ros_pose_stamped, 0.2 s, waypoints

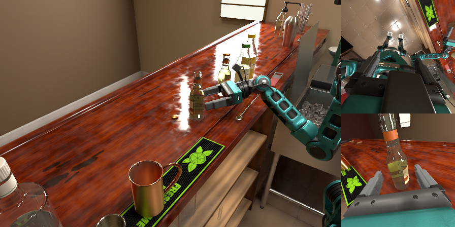R 390 -470 76, 98 0 -20, 0 -100 0, 83. L 281 -35 461, 0 0 -100, 0 -100 0, 94. Camera 598 288 518, -9 -84 -54, -99 12 -3
right_pose: {position: {x: 0.3902, y: -0.4700, z: 0.0763}, orientation: {x: 0.775, y: -0.001, z: 0.632, w: 0.000}}
right_gripper: {position: 0.0834}
left_pose: {position: {x: 0.2814, y: -0.0353, z: 0.4608}, orientation: {x: 1.000, y: 0.000, z: 0.001, w: 0.000}}
left_gripper: {position: 0.0940}

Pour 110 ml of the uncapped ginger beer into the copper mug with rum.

right_pose: {position: {x: 0.4227, y: -0.4715, z: 0.0704}, orientation: {x: 0.777, y: 0.002, z: 0.630, w: 0.002}}
right_gripper: {position: 0.0760}
left_pose: {position: {x: 0.2816, y: -0.0352, z: 0.4609}, orientation: {x: 1.000, y: 0.000, z: 0.000, w: 0.000}}
